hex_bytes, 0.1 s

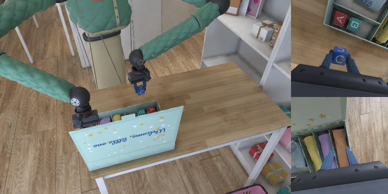R -288 836 642, 6 97 -21, -96 0 -27, 38. L -66 844 962, 0 100 1, -93 1 -38, 39. Base. Camera 962, -3 68 73, 100 4 0

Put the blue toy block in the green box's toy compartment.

800800800800800800A7989A89E7FD7F980C840BC9800800800
